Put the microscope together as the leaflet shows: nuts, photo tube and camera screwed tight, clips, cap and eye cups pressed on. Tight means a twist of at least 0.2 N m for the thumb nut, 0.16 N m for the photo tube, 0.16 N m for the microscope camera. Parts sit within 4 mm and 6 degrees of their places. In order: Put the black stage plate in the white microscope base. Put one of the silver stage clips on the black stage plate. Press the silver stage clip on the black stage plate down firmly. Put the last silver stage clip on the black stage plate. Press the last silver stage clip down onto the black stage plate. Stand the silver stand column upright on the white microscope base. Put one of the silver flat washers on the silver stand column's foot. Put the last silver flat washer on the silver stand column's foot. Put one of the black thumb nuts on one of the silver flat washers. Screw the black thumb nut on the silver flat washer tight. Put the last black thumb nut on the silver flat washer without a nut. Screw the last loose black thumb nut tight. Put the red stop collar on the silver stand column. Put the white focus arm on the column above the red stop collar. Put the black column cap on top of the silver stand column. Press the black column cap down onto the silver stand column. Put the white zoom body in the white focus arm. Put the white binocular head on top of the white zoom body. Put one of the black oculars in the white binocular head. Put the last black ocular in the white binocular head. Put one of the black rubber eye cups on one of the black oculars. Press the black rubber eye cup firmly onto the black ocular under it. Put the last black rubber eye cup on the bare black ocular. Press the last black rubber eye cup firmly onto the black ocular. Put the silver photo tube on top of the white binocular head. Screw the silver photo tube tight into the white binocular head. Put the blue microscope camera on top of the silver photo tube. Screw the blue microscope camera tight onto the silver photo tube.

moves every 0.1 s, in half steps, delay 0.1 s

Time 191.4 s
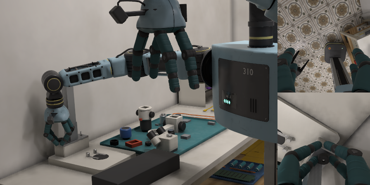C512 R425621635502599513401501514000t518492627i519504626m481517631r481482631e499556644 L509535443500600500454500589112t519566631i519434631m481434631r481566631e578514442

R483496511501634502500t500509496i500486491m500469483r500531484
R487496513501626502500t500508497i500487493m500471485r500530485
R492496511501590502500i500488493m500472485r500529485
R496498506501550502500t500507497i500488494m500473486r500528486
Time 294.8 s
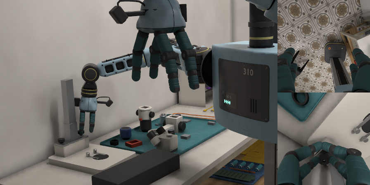C512 R446621661486599499512500401000t519492626i519502624m481518630r481484629e529551663 L509535443500600500454500589112t519566631i519434631m481434631r481566631e578514442

R498498505500452500500t500491504i500511505m500494498r500504499
R496498511500418500500t500485505i500521507m500506501r500493502
R492498515500392500500t500486504i500520506m500507501r500492502
R488498517500380500500m500507501r500492501
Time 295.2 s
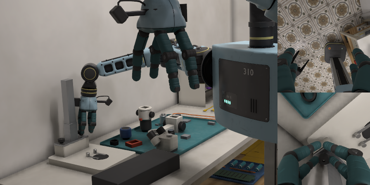C512 R446620662487599496533500406009t518485629i519510627m481519630r481481630e528551662 L510535443500600500454500589112t519566631i519434631m481434631r481566631e578514442

R488498515500378500500m500504501r500496501
R486496512501384502500m500501500r500499500
R490496507501416502500
Rm500499500
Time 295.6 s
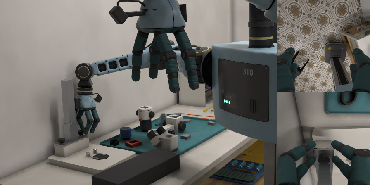C512 R444621665493599488586500448031t518476631i519523631m481525631r481475631e522553660 L509535443500600500454500589112t519566631i519434631m481434631r481566631e578514442

hold
hold
hold
hold
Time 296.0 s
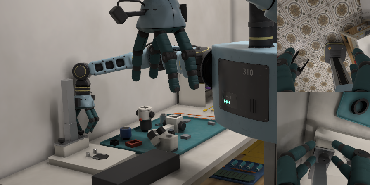C512 R443620665495599487594500466031t518476631i519523631m481524631r481475631e520553659 L509535443500600500454500589112t519566631i519434631m481434631r481566631e578514442

R502500499t500505500i500491500m500490500r500511500
R503502501501504502500
R504500500501510502500t500505500i500496500m500495500r500506500
R506500499500522500500t500505500i500496500m500500499r500500499
R511500495500552500500t500505500m500500499r500500499
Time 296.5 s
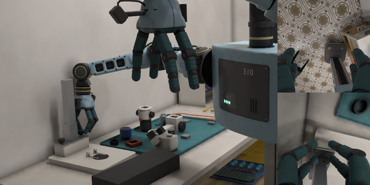C512 R443621665494599488593501464019t518481631i519516631m481520632r481481632e520553659 L509535443500600500454500589112t519566631i519434631m481434631r481566631e578514442

R516500492500584500500t500504498i500492497m500489496r500512496e531500513 Le497500499
R518498487500606500500t500510495i500482492m500477491r500523491
R517498485500616500500t500516491i500474485m500468484r500532484
R513498482498618501500t500513494i500480489m500469485r500530485
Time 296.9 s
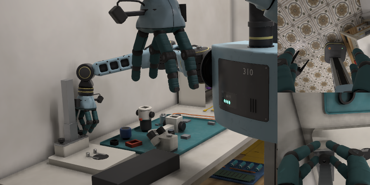C512 R445621664490599491572501431005t518488629i519509628m481518631r481483631e525552661 L509535443500600500454500589112t519566631i519434631m481434631r481566631e578514442

R509496482498612501500t500508497i500488493m500471486r500529486
R505496488498580501500t500507497i500489494r500528486
R504496494t500506497i500490495m500472487r500527487
R501496497500516500500t500506497i500491495m500473488r500525488
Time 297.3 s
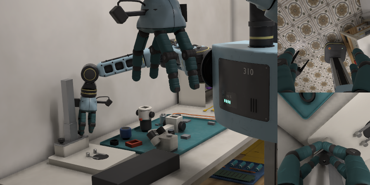C512 R446621662487599499519501402000t518492627i519503625m481518631r481484631e529551662 L510535443500600500454500589112t519566631i519434631m481434631r481566631e578514442

Rt500505498i500492496m500475489r500524489
R502496499500502500500t500504498r500523489
Ri500493497m500476490r500522490
hold
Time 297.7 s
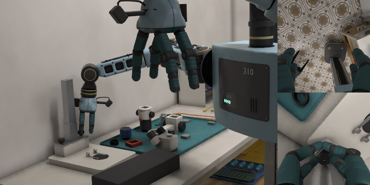C512 R446621661487599499511501401000t518491627i519503626m481518631r481484631e529551662 L509535443500600500454500589112t519566631i519434631m481434631r481566631e578514442

Rt500504499i500494497
R501496502498496501500t500502499i500496497m500479491r500519491
R503496501498490501500t500495501i500506501m500489496r500509496
R500496504498468501500t500488503i500517504m500501499r500496499
R498496510500434500500t500486503i500520505m500505500r500492500
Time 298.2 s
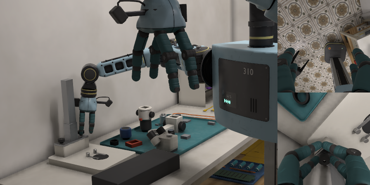C512 R446621662487599498515500401001t518489628i519505626m481519631r481483631e529551662 L509535443500600500454500589112t519566631i519434631m481434631r481566631e578514442

R496496513500404500500m500506500r500492500
R492496515500386500500t500495501m500505500
R488498513501378502500m500502500r500498501
R486498512501376502500
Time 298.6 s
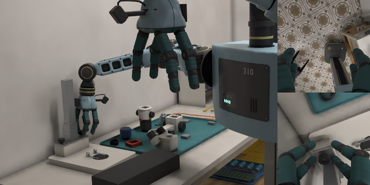C512 R445621664490599491563500422031t518476631i519523631m481525631r481476631e526552662 L509535443500600500454500589112t519566631i519434631m481434631r481566631e578514442

R488498508501398502500m500499500
R493498504500436500500
hold
R502498499
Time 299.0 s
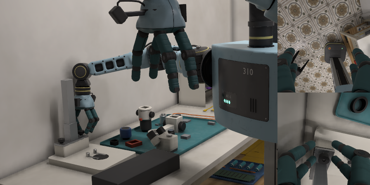C512 R443621665496599487594499465032t518476631i519524631m481524631r481476632e520553659 L509535443500600500454500589112t519566631i519434631m481434631r481566631e578514442

hold
R504498500501500502500
hold
hold
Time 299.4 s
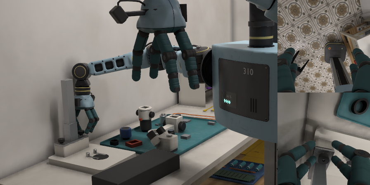C512 R443621665496599487594500467032t518476631i519524631m481524631r481476632e520553659 L509535443500600500454500589112t519566631i519434631m481434631r481566631e578514442

hold
R502498499500502500500t500506500i500495500m500494500r500506499
R503498501500506500500t500510500i500490500m500490500
R503498501501512502500t500505500i500495500m500495500r500506500
R504498500501522502500t500505500i500495500m500499500r500505500
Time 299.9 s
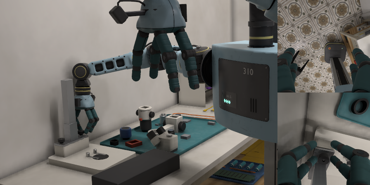C512 R443621665495599487594500466023t518481631i519520631m481520631r481479631e520553659 L509535443500600500454500589112t519566631i519434631m481434631r481566631e578514442

R509498496500552500500t500502499i500497499m500495498r500504499e521502512
R514498493500584500500t500509497i500487495m500484494r500514495e530500514
R516498487500606500500t500514493i500478489m500474488r500523489e538498514
R516496483498616501500t500515493i500478488m500471486r500526487e536494513
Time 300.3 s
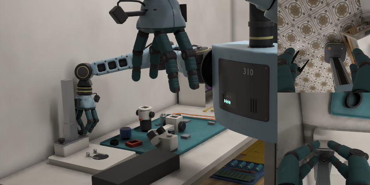C512 R444621665492599489582501443010t518487630i519513630m481519631r481483631e523553660 L509535443500600500454500589112t519566631i519434631m481434631r481566631e578514442

R512498480498618501500t500508496i500487493m500473488r500523489e527494509
R510498479498612501500t500505498i500491496m500475489r500521490
R506498486498580501500i500492497m500477490r500520491
R503496492498544501500t500504498i500493496r500519491
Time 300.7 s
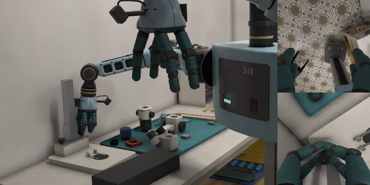C512 R446621662487599497530501405000t518493627i519504626m481518631r481484630e529552662 L510535443500600500454500589112t519566631i519434631m481434631r481566631e578514442

Rt500504498i500494497m500479491r500518492
R502496499500504500500t500503498i500495497r500517492
Rt500503499m500480492r500517493
hold
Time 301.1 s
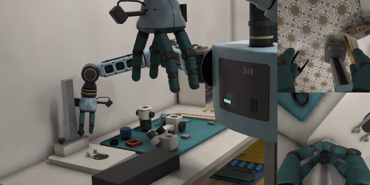C512 R446621661486599499511500401000t518492627i519504626m481518631r481483630e529551662 L509535443500600500454500589112t519566631i519434631m481434631r481566631e578514442

Rt500504498i500493497m500478491r500519492
R501498502500496500500t500503499i500496498m500481492r500517493
R501498502500490500500t500495501i500505502m500490496r500507497
R499498507500468500500t500487503i500516504m500502500r500497500
R497498513500432500500t500485503i500519504m500506500r500493500
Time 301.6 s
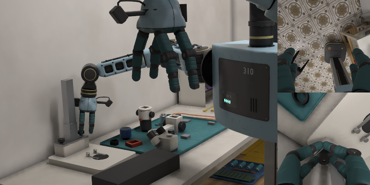C512 R446621661487599499513500401000t518491628i519505626m481518631r481483630e529551662 L510535443500600500454500589112t519566631i519434631m481434631r481566631e578514442

R494498519500402500500i500515503m500506500r500492500
R492500520500386500500m500505500r500494501
R488500517501380502500m500502500r500498500
R487498513501378502500m500500501
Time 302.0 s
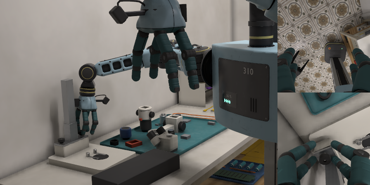C512 R445621664489599492556500417029t518477631i519522631m481524631r481476631e526552662 L509535443500600500454500589112t519566631i519434631m481434631r481566631e578514442

R488496508501398502500m500499500
R493496504500436500500
hold
hold
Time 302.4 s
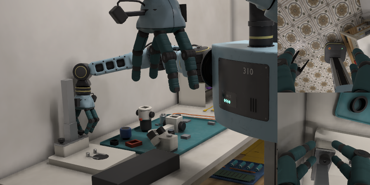C512 R443621666495599487593500463031t518476631i519523631m481524631r481476631e520553659 L509535443500600500454500589112t519566631i519434631m481434631r481566631e578514442

R502498499501498502500
hold
hold
R505498497501502502500t500505500i500495500m500495500r500505500
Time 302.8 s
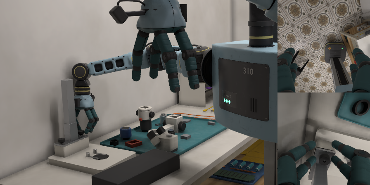C512 R443621666495599487594500467031t518476631i519523631m481524631r481476631e519553659 L510535443500600500454500589112t519566631i519434631m481434631r481566631e578514442

R509498496501506502500t500510500i500491500r500510500
R512498496501512502500t500504500i500496500m500495500
R512498496500524500500t500505500i500496500m500495500r500504500
R513500496500552500500i500497500m500495500r500499500
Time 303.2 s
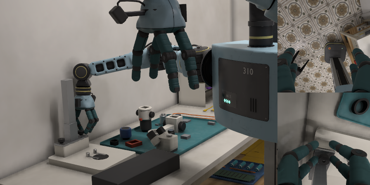C512 R443621666494599488593501464018t518483631i519518631m481520631r481481631e521553659 L509535443500600500454500589112t519566631i519434631m481434631r481566631e578514442

R515500490500582500500t500503499i500496499m500495498r500506498e531498513
R518498487500604500500t500508496i500487495m500485494r500517494e534500514
R516496483498616501500t500514493i500478489m500476488r500526488
R513496482498618501500t500513494i500479489m500475488r500527487
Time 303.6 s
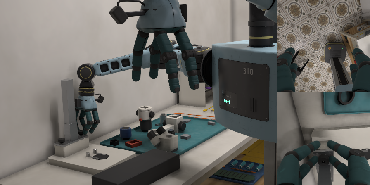C512 R445621664490599492573502431009t518487630i519513630m481517631r481481631e526552661 L510535443500600500454500589112t519566631i519434631m481434631r481566631e578514442

R511496481498612501500t500507497i500488494m500476489
R509496487498580501500t500506498i500491495m500477490r500524489
R505496493498544501500t500505498i500492496m500478490r500523490
Rt500504498m500479491r500522490
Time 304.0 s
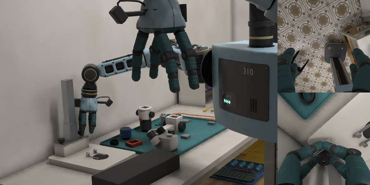C512 R446621662486599499519501402000t518493627i519504626m481517631r481483631e529551663 L509535443500600500454500589112t519566631i519434631m481434631r481566631e578514442

Rt500503498i500494497m500480491r500520491
Rt500503499i500495497m500482492r500519492
Rt500503499i500495498
R503496501499498498500t500501499i500497498m500484493r500517493
R499494503497492499500t500494502i500506502m500492497r500507497
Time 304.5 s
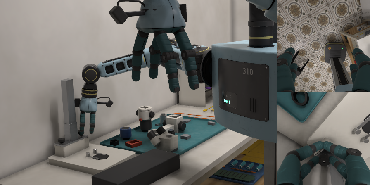C512 R446621661486599499511501401000t518492627i519505626m481518631r481483631e530551663 L509535443500600500454500589112t519566631i519434631m481434631r481566631e578514442

R496494506497468499500t500487503i500516504m500502500r500497500
R495494512500434500500t500485503i500518504m500506500r500493500
R494496514501402502500t500489502i500514503m500505500r500492500
R493498517501386502500m500504500
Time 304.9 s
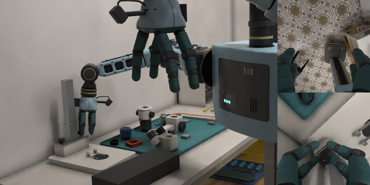C512 R446621662487599496527500404019t518481630i519516630m481521631r481481631e528551662 L510535443500600500454500589112t519566631i519434631m481434631r481566631e578514442

R489498514500380500500m500502500r500498500
R487498513501378502500
R488498508501398502500m500499500
R493498504501436502500m500499500
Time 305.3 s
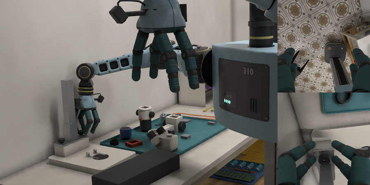C512 R444621665493599489581499441031t518476631i519523631m481525631r481476631e523552660 L509535443500600500454500589112t519566631i519434631m481434631r481566631e578514442

hold
hold
hold
hold
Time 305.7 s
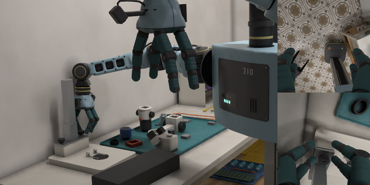C512 R443621666495599487594500466031t518476631i519523631m481524631r481476631e520553659 L509535443500600500454500589112t519566631i519434631m481434631r481566631e578514442

Rt500506500i500496500m500494500r500505500
R503500496501502502500t500510500m500490500r500510500
R504500496501508502500t500505500i500496500m500495500
R507500496500522500500t500505500i500496500m500500499r500504500
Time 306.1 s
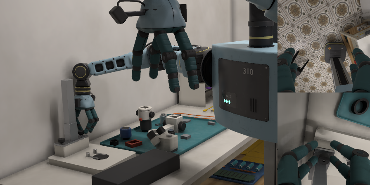C512 R443621665495599488594501465022t518483631i519520631m481519631r481481631e520553659 L509535443500600500454500589112t519566631i519434631m481434631r481566631e578514442

R511498495500552500500i500496500m500501499r500499500
R515498490500584500500i500496500e530500514
R516498487500606500500i500498500m500497500r500504499e537498515
R517498485500614500500t500507497i500490496m500487496r500514495e533498512
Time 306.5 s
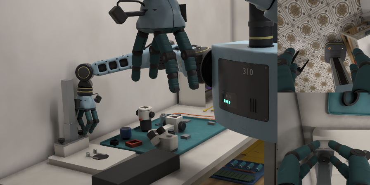C512 R444621664491599490578501437014t518486631i519516631m481520631r481480631e523552660 L509535443500600500454500589112t519566631i519434631m481434631r481566631e578514442

R512498483498618501500t500513494i500482492m500479492r500523491e524496508
R509500482498612501500t500514493i500479490m500476489r500526488
R506498486498580501500t500508496i500488494m500478491r500523490
R504498491498544501500t500504498i500493496m500480492r500520491
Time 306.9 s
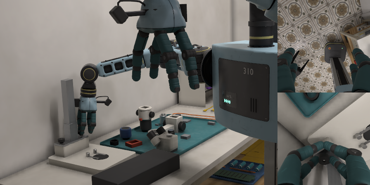C512 R446621662487599498524501403000t518494627i519505627m481518630r481483631e528552662 L510535443500600500454500589112t519566631i519434631m481434631r481566631e578514442

Rt500503499i500495497m500482493r500518492
Rt500502499i500496498m500484494r500517493
hold
Rt500502500i500497499m500485495r500516494
R503498501500496500500t500501500i500499499m500487495r500514494
R504498503499492498500t500493502i500506502m500494498r500506498
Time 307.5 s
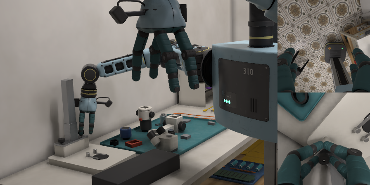C512 R446621661486599499512500401000t518493628i519506627m481518631r481483631e529551662 L509535443500600500454500589112t519566631i519434631m481434631r481566631e578514442

R501498506501470497500t500485503i500514504m500503500r500496500
R499498512502434499500t500484503i500517504m500506501r500493501
R496498515500402500500m500506500r500493500
R495498516500384500500i500507501
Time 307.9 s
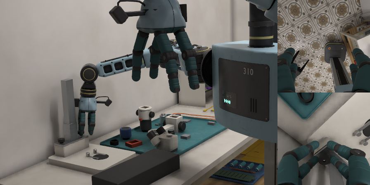C512 R445621662488599497527500404020t518481631i519517630m481521631r481480631e528552662 L509535443500600500454500589112t519566631i519434631m481434631r481566631e578514442

R490498516500380500500t500498500m500501500r500498500
R487498513501378502500
R487498509501398502500
R493498504501436502500
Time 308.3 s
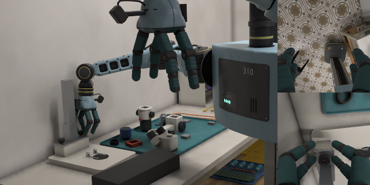C512 R444621665493599489581500442032t518476631i519524631m481524631r481476631e523553660 L509535443500600500454500589112t519566631i519434631m481434631r481566631e578514442

hold
hold
hold
hold
